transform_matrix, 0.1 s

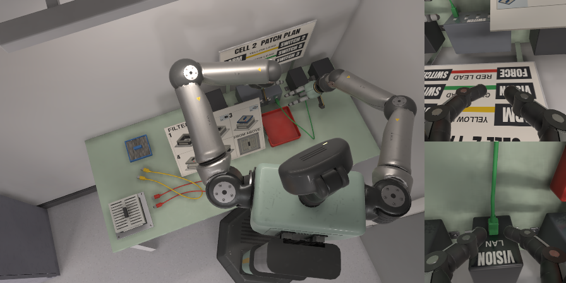R 672 -98 74, 26 22 -94, -50 86 6, 20, tips 0 -19 145, 23 96 134, 0 18 146, -23 97 133. L 570 158 335, 42 10 -90, -28 96 -2, 20, tips 0 20 145, 23 -103 129, 0 -18 147, -23 -101 131. Base. Camera -150 218 1620, 33 6 -94, 10 -99 -3
right matrix: -0.826 -0.502 0.256 0.672 -0.457 0.863 0.216 -0.098 -0.329 0.061 -0.942 0.074; gripper: 0.020; thumb: 0.000 -0.019 0.145; index: 0.023 0.096 0.134; middle: 0.000 0.018 0.146; ring: -0.023 0.097 0.133
left matrix: -0.865 -0.277 0.418 0.570 -0.257 0.961 0.104 0.158 -0.430 -0.018 -0.903 0.335; gripper: 0.020; thumb: 0.000 0.020 0.145; index: 0.023 -0.103 0.129; middle: 0.000 -0.018 0.147; ring: -0.023 -0.101 0.131
base: 0.000 0.000 0.000

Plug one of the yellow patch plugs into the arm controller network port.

right matrix: -0.805 -0.539 0.248 0.646 -0.489 0.839 0.238 -0.092 -0.337 0.070 -0.939 0.099; gripper: 0.033; thumb: 0.000 -0.027 0.145; index: 0.023 0.101 0.130; middle: 0.000 0.026 0.146; ring: -0.023 0.102 0.129
left matrix: -0.865 -0.277 0.417 0.570 -0.257 0.961 0.104 0.158 -0.430 -0.017 -0.903 0.334; index: 0.023 -0.102 0.129; middle: 0.000 -0.017 0.146; ring: -0.023 -0.103 0.128
